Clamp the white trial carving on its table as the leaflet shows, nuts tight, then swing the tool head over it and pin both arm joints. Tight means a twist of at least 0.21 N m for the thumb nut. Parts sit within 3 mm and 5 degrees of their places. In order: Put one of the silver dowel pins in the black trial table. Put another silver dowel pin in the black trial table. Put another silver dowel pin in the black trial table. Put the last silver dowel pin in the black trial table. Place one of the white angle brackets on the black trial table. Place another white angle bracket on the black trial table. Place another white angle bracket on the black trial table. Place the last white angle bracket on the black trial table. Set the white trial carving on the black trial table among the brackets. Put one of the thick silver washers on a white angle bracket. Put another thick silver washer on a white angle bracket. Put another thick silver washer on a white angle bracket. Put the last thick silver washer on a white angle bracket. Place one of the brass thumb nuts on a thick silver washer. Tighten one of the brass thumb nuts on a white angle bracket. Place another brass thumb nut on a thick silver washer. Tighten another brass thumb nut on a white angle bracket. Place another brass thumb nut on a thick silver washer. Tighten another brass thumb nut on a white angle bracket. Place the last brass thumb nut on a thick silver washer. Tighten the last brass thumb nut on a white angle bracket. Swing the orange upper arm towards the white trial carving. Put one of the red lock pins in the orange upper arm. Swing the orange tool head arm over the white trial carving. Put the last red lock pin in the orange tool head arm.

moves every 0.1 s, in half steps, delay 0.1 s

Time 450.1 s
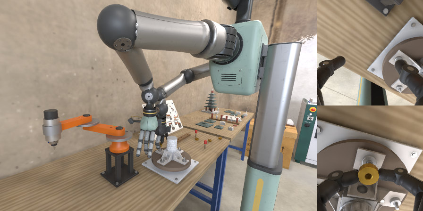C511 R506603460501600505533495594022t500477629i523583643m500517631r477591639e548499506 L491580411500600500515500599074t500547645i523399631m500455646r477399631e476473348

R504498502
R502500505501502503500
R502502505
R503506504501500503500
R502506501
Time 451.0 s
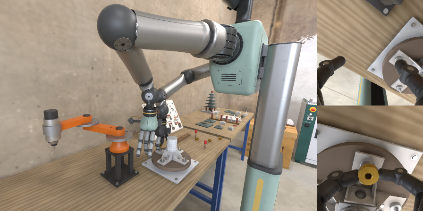C511 R506606461500600506533495594022t500477629i523583643m500517631r477591639e549500506 L491580411500600500515500599074t500547645i523399631m500455646r477399631e476473348

R502506501
hold
R502500501
hold
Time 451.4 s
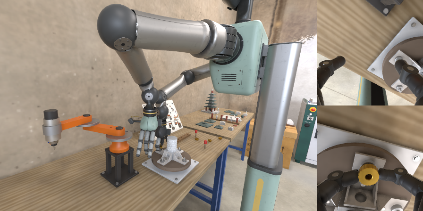C511 R506607461500600505533495594023t500477629i523583643m500518631r477591639e549501506 L491580411500600500515500599074t500547645i523399631m500455646r477399631e476473348

hold
Rm500496499
Rt500501500m500499500
Rt500499500m500501500
hold
Rt500499500m500501500
Rt500498500
Rt500496500m500503500
Rt500492500i500507496m500508500r500504497
Rt500490500i500512493m500511500r500506496
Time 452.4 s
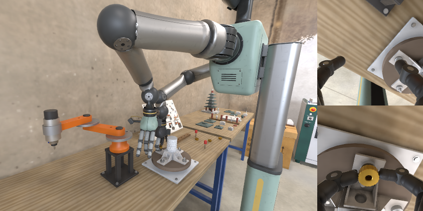C511 R506607461500600506533495594028t500475629i523583643m500520631r477591639e549501506 L491580411500600500515500599074t500547645i523399631m500455646r477399631e476473348

Rt500489504i500515490m500512501r500508493
Rt500489509i500512491m500512506r500508494
Rt500490512i500509493m500512510r500507494
Rt500490513m500511513r500505496
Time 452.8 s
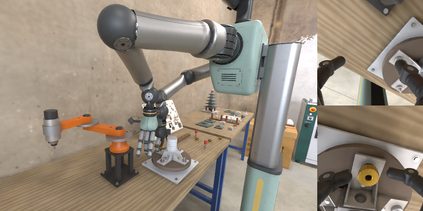C511 R506607461500600506533495594053t500463634i523598633m500534635r477598633e549501506 L491580411500600500515500599074t500547645i523399631m500455646r477399631e476473348

Rt500489509i500503497m500509509
Rt500489505i500501499m500511506
Rt500493502
Rt500497500
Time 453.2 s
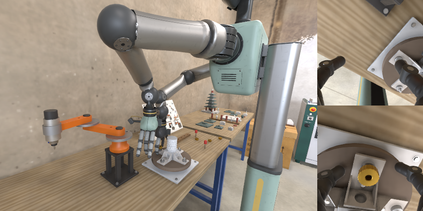C511 R506607461500600506533495594080t500450645i523602630m500547646r477602629e549501506 L491580411500600500515500599074t500547645i523399631m500455646r477399631e476473348

Rt500500499
Rt500500499
hold
R507496504t500499500
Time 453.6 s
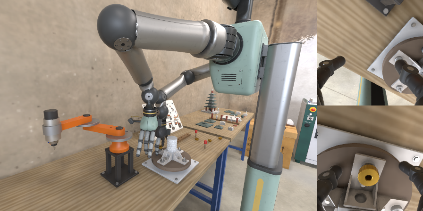C511 R506607461500600505533495594085t500448645i523602629m500551647r477602630e549501506 L491580411500600500515500599074t500547645i523399631m500455646r477399631e476473348

R522484519493500501500
R532474534488500500500
R516480536491500500500
R493490533
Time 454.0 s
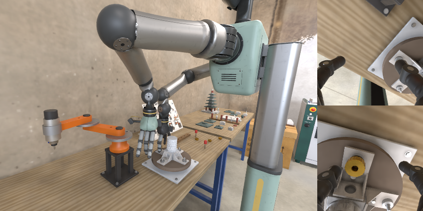C511 R509603467500600500533500594086t500447645i523602629m500551647r477602630e552499516 L492579411500600500515500599074t500547645i523399631m500455646r477399631e476473348

R479496530
R476498530
R486498538t500504501
R502500542t500505501
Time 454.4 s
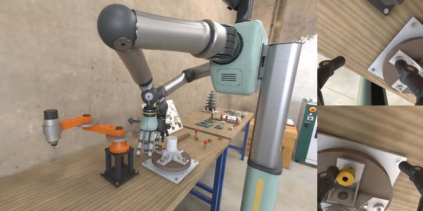C511 R505603472500600500533500594089t500444645i523602629m500551647r477602630e553497518 L491580410500600501515499599074t500547645i523399631m500455646r477399631e476473348

R520500534t500506501
R534500521
R543498505t500505500
R549500486t500504500
